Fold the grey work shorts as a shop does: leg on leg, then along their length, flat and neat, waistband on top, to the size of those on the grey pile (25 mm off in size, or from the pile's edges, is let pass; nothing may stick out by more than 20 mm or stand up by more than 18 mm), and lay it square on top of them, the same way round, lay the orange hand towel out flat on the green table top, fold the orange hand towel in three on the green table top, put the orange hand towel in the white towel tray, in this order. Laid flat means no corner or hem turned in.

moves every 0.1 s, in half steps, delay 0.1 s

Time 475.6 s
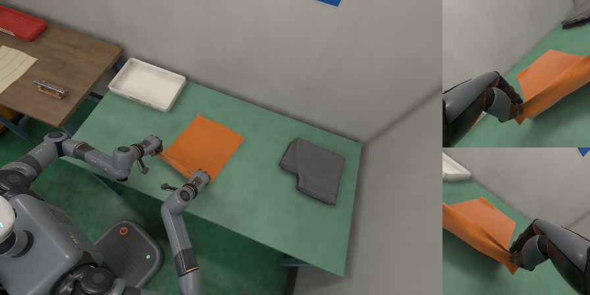C564 R497759334515596521556474579000t515535624i524552625m506551626r487547621e494720216 L447758369515597521444526421000t517464624i524448626m506448624r487452621e342744364

R523434544512502491500 L525434549512502491500e511468518
R525432545512502491500 L527432553512502491500e512464519
R526430547512502491500 L528430556512502491500e513466517
R529430549513502489500 L530432557512504491500
R530428552513504489500 L531430558513504489500
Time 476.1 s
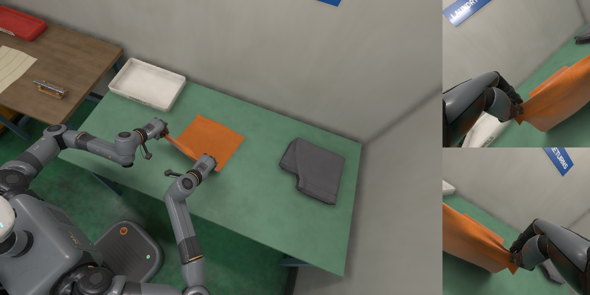C564 R505738348525591533554459573000t515535624i524552625m506552626r487547621e496718226 L456738385524591533446541427000t517464624i524447626m506448625r487452621e346736369

R532428553515504490500 L533428559515502490500
R532428553515502490500 L534428561515502490500
R532430553513502489500e501484547 L533430559513502489500
R533428551513502489500 L533430559513502489500e522464510
R533428551513502489500 L531430558513504489500
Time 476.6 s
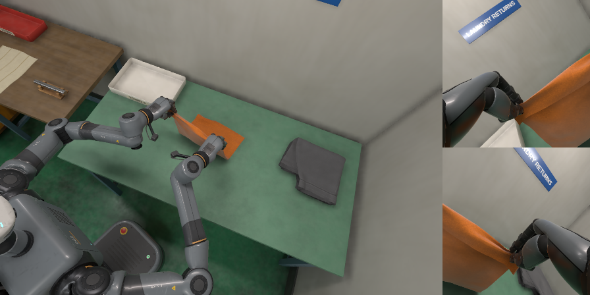C564 R514719363534584542551446566000t515535624i524552625m506552626r487547621e496715239 L466719401533584543449554433000t517464624i524447626m506448625r487452621e353727371

R531430550512502491500 L531430558512504491500
R530434548512504491500 L531434555509502492500
R529436545511502493500 L530436552509502492500
R528440544509502492500 L527440548509502492500
R527440541509502492500 L527440546509502492500
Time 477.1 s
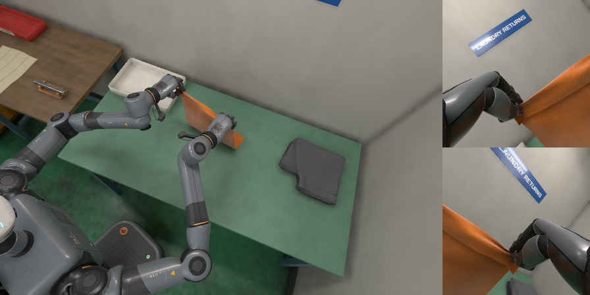C564 R521703375540578549549437560000t515535624i524552625m506552626r487547621e494711253 L474703414540578549451563439000t517464624i524447626m506448625r487452621e361719372

R524444537508502493500e488474540 L525444545508502493500
R524446535508502493500e488472537 L523448544508500493500e527466497
R522450534508502493500 L522452538508500493500e525468496
R521456531507502492500 L521456535507502495500
R521460528506502494500 L518462533506502494500
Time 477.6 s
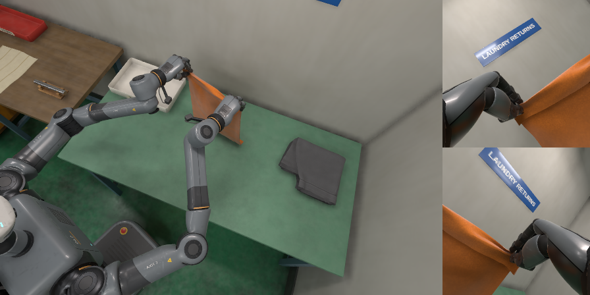C564 R528688386545572553546430555000t515536624i524552625m506552626r487547621e490704264 L481688425545572553454569445000t517464624i524447626m506448625r487452621e368710371

R518464524505502496500 L517464531506500494500
R515468522505500496500 L514468527505500496500
R515472518505500496500 L512472523504500498500
R514476515505502496500 L511476520504500498500
R513478514505502496500 L511478518504502498500
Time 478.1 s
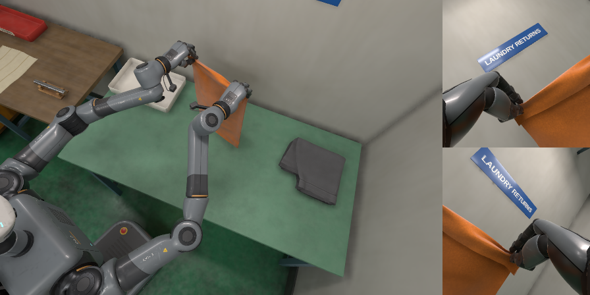C564 R532679392548568556544427552000t515536624i524552625m506552626r487547621e486700271 L486679432548568556456573448000t517464624i524447626m506448625r487452621e375704368

R511480513 L509482517504502498500
R509482512502500497500 L505484515504500498500
R508486509504500498500 L505486512
R508488507 L506486510503500499500
R508488507 L506490510503500499500
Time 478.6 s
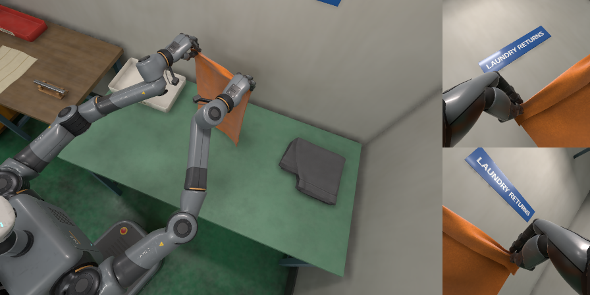C564 R534674396549565557543424550000t515536624i524552625m506552626r487547621e483697276 L488674436549566557457575450000t517464624i524447626m506448625r487452621e379700366

R506490506501502498500 L504492509
L501494505501500498500
R503498499501500498500
hold
hold
